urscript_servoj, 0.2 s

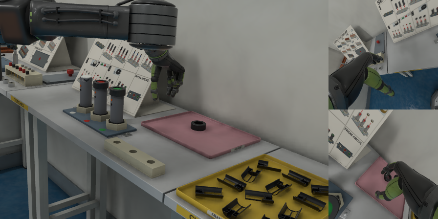R joints 105 80 -112 115 59 -59 57, 467 -386 115, -1 0 -100, 98 -21 -1, 57, tips 15 11 124, 24 83 125, 6 83 125, -10 40 66, -22 39 59. L joints 87 67 -77 140 62 -86 72, 390 216 181, 0 -1 -100, -100 0 0, 96, tips 15 12 123, 21 -106 124, 4 -106 125, -13 -107 122, -28 -104 102. Torso joints 382. Base. Camera -524 -881 422, 85 42 -31, 46 -88 7
servoj([1.8346, 1.3939, -1.9586, 2.0089, 1.0331, -1.0355, 0.9950]) # right
rq_move(103) # right
set_thumb([0.015, 0.011, 0.124]) # right
set_index([0.024, 0.083, 0.125]) # right
set_middle([0.006, 0.083, 0.125]) # right
set_ring([-0.010, 0.040, 0.066]) # right
set_little([-0.022, 0.039, 0.059]) # right
servoj([1.5120, 1.1730, -1.3426, 2.4425, 1.0739, -1.4932, 1.2602]) # left
rq_move(0) # left
set_thumb([0.015, 0.012, 0.123]) # left
set_index([0.021, -0.106, 0.124]) # left
set_middle([0.004, -0.106, 0.125]) # left
set_ring([-0.013, -0.107, 0.122]) # left
set_little([-0.028, -0.104, 0.102]) # left
set_torso([0.382])
set_base([0.000, 0.000, 0.0000])

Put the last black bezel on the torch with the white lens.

servoj([1.7937, 1.3982, -1.9653, 1.8009, 1.2714, -0.8045, 0.5085]) # right
set_thumb([0.014, 0.011, 0.124]) # right
set_little([-0.022, 0.040, 0.059]) # right
set_base([0.000, 0.000, -0.0003])
